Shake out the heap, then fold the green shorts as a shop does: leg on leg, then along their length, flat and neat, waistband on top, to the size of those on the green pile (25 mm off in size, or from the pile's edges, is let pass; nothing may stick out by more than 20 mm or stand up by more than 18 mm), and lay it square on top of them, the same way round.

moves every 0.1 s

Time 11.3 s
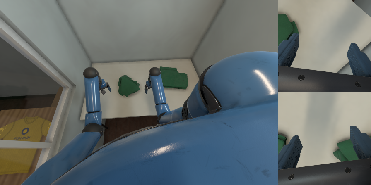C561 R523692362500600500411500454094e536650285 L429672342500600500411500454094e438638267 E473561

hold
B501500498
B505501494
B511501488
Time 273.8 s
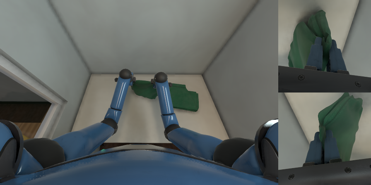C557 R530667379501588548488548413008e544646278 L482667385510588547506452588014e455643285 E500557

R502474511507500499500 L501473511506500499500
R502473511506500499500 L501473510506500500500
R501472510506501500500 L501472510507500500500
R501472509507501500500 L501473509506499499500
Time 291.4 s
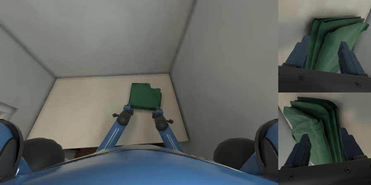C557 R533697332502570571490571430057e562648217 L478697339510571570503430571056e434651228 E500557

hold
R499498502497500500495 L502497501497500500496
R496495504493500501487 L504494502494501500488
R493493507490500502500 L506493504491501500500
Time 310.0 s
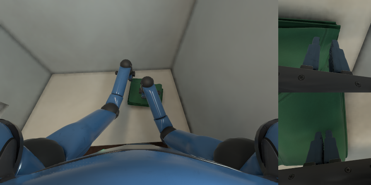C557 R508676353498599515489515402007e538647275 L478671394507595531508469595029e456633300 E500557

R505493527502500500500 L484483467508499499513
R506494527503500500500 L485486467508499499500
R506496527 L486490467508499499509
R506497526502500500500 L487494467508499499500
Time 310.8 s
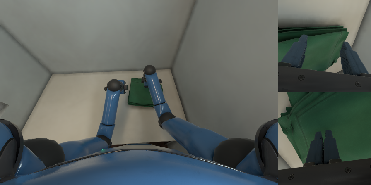C557 R512674376499598519489519402007e536638292 L468664366509584554504446584065e447651262 E500557

R506503524 L492501464509499499507
R506504524501501500500 L494504463509499500500
R505505524502501500500 L495506462509500500508
R505506523 L495507462509500499500
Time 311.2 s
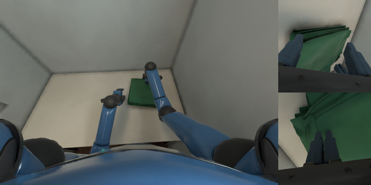C557 R515676388499598521489521403007e536633300 L464666347509575566503434575081e441653237 E500557

R505506522 L496508462508500499504
R504506518501500500500 L498508469507500499500
R503505512 L499507478505500499500
R502502506 L499505489
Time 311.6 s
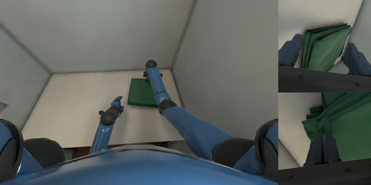C557 R517679396499598522489522403007e536628306 L463669334510567573502426567085e435648216 E500557

L500502497501500500500
R500500501501500500500
hold
hold
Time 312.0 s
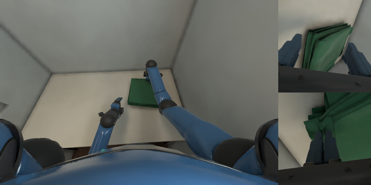C557 R517679397499597523489522403007e536628306 L463669333510566574502425567085e434648214 E500557

R500502497 L500499500
R500504494
R500506493
R500508493
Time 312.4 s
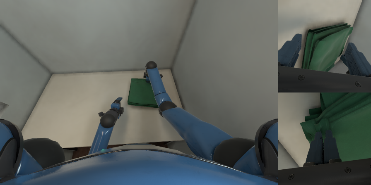C557 R517680395499597523489523403007e536630304 L463669333510566574502425567085e434648215 E500557

R500508495
R500508497
R500507500
R501507503
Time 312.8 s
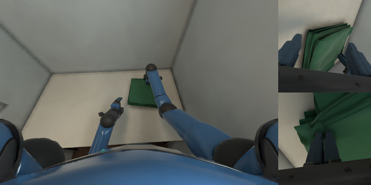C557 R517684393499597523489522403007e537631302 L463669333510566574502425567085e434648215 E500557

R501506507
R501505509 L500500500
R501504510
R501503509
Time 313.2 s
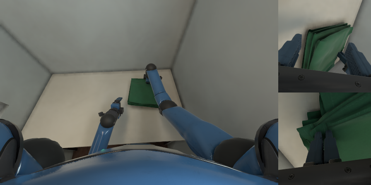C557 R517687397499597523489522403007e536628306 L463669333510566574502425567085e434648215 E500557

R501502508
R501501506
R500501503
hold
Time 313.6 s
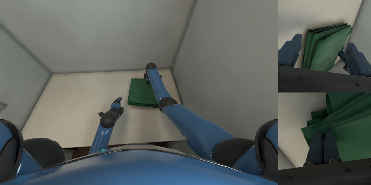C557 R518687399499597523489522403007e536625308 L463669333510566574502425567085e434648215 E500557

hold
hold
R500502501
R500503501
R500503501
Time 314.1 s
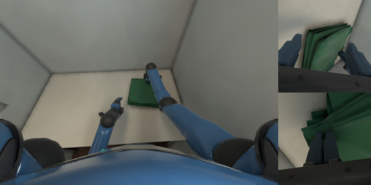C557 R518688400499597523489522403007e536625309 L463669333510566574502425567085e434648215 E500557

hold
R501503501
hold
R500503501
hold
R500504501
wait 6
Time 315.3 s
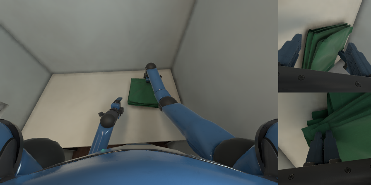C557 R518688400499597523489522403007e536624309 L463669333510566574502425567085e434648215 E500557

R501499500
R501496500
R501492500
R501486500
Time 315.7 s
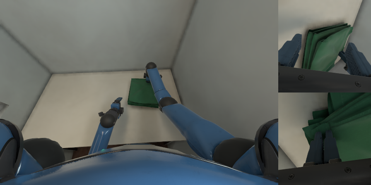C557 R518686400499597523489522403007e536625308 L463669333510567574502426567085e434648215 E500557

R500483498
R500484495500500499500
R500488495
R499492496
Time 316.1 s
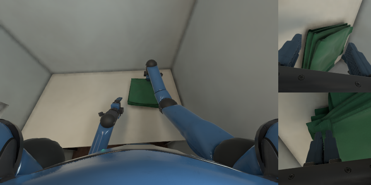C557 R518679398500597523489523403007e536626307 L463669333510566574502425567085e434648215 E500557

R499496498
R500499499
hold
hold
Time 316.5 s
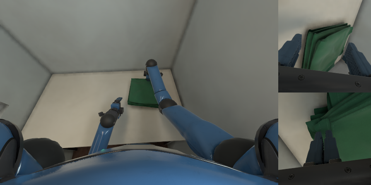C557 R518678398500597523489523403007e536627307 L463669333510566574502425567085e434648215 E500557

R504494493502500500505
R508488485504500500515
R512483476506500500500
R515479469507500500524
